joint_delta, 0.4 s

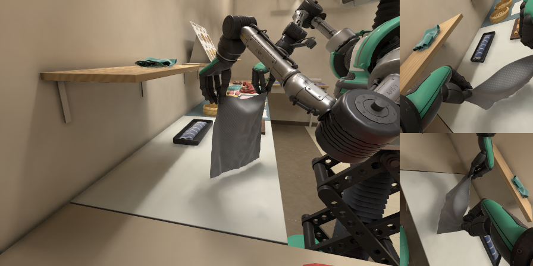R joints 140 26 -113 128 87 -51 64, 358 44 281, 3 -9 -100, 76 64 -3, 0, tips 15 41 125, 20 51 126, 5 49 126, -12 47 122, -28 49 109. L joints 49 56 -22 115 79 -84 6, 476 211 282, -3 -9 -100, -81 59 -3, 0, tips 15 -40 125, 23 -50 126, 4 -48 126, -13 -47 122, -28 -49 109. Torso joints 281. Base. Camera 288 868 406, 34 -88 -33, -93 -36 0

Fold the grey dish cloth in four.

R512464510502500444703501t502521491i499486494m500493496r500500500 L494518510506517484505501t502478491i497514494m500506496r500500500l500500500 B500500500
